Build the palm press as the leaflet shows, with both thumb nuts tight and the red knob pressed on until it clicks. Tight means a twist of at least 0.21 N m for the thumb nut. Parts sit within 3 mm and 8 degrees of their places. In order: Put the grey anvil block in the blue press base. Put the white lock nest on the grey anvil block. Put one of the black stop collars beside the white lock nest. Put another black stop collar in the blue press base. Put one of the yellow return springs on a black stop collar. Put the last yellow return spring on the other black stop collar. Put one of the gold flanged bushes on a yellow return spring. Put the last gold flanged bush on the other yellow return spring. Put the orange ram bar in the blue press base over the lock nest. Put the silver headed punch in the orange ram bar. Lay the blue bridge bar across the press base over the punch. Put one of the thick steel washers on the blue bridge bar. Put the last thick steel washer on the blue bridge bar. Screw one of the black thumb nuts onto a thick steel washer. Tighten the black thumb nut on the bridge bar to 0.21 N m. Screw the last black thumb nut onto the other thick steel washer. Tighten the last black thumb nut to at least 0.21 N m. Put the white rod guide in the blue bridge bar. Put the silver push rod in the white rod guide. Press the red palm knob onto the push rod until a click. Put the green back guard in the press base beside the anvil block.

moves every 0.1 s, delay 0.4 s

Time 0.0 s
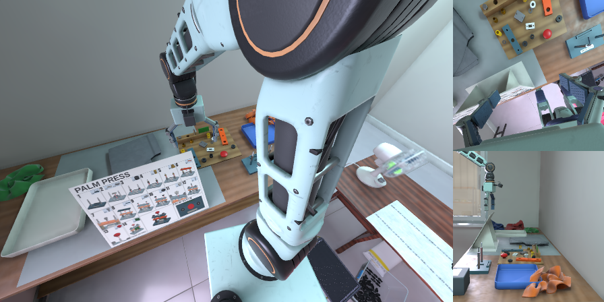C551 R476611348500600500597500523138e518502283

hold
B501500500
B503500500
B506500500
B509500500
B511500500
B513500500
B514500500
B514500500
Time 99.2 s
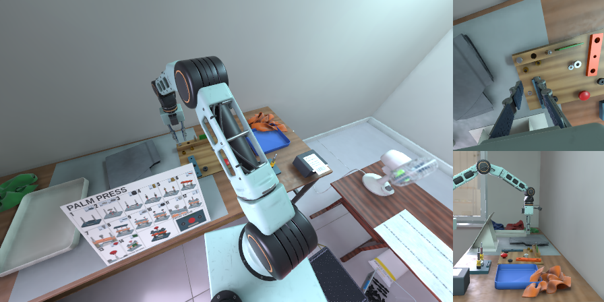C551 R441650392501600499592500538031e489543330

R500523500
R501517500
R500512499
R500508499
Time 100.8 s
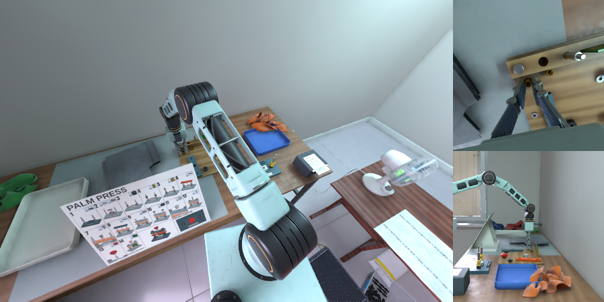C551 R439677392500600500592500538017e484557335

R500495500
R500490500
R500482500
R500474500
R501463500
R504455499
R509452498
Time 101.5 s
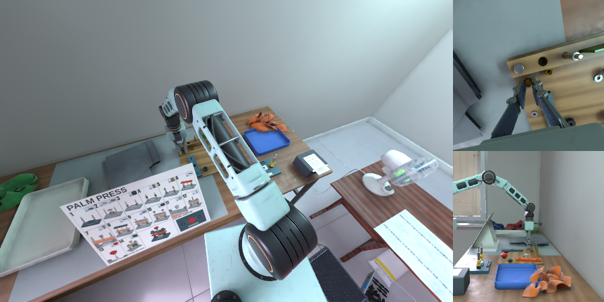C551 R440675392500600500592500538016e484556334

R516455496
R525461495
R533469494
R539478493
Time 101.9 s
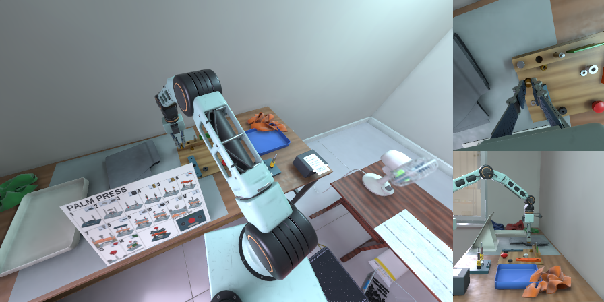C551 R440660392500600500592500538016e487547331

R543486492499500499500
R546492491
R548495491
R549497490
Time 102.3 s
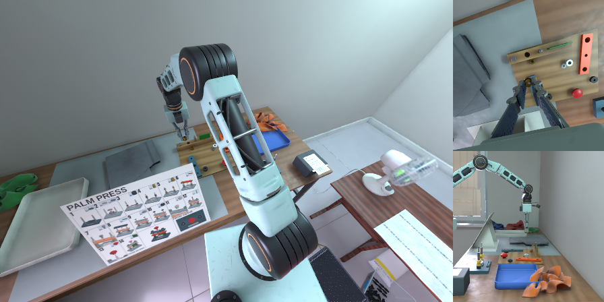C551 R450643390499600500592500538016e495533326

R547498491
R545497492
R546496491
R545496490500499500500
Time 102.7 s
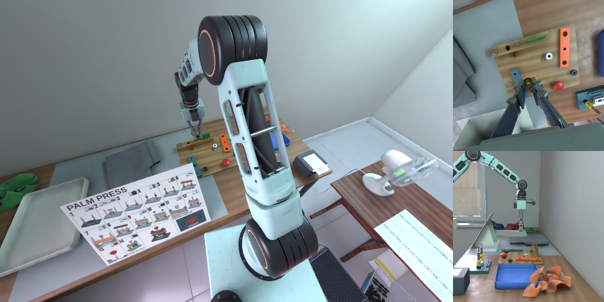C551 R470638387500600500592500538016e506523320

R545497490
R545497491
R548498490499500499500
R549498490
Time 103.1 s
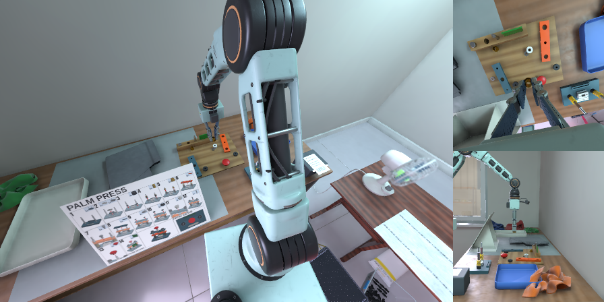C551 R488637384500600500592500538016e516516315

R546497491
R545495491
R545495491500499499500
R547496491
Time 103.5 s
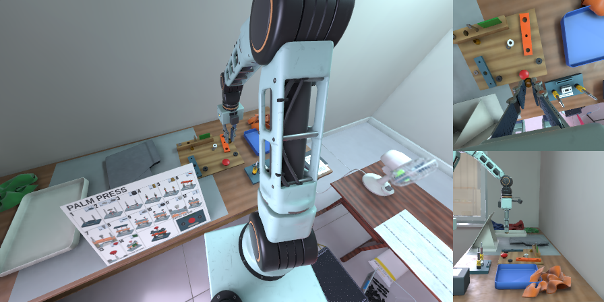C551 R511636379500600500592500539016e525512310

R547497492
R547497491
R546497490
R544498490
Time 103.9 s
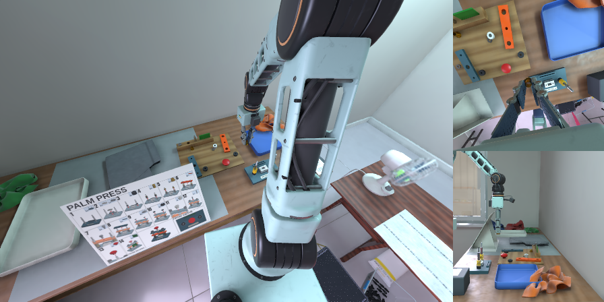C551 R531634375500600500592500540016e532509305

R541501491
R532508493
R524516495
R514520497
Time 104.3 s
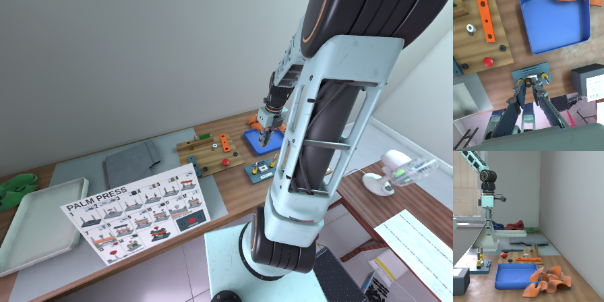C551 R549633372500600500592500540016e538508302

R505519498
R500515499500499500500
R499512500
R500507500500500500500
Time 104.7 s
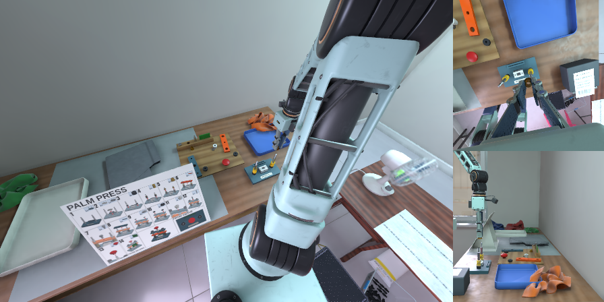C551 R566636369500600500592500540016e543509304

R500504500
hold
hold
hold
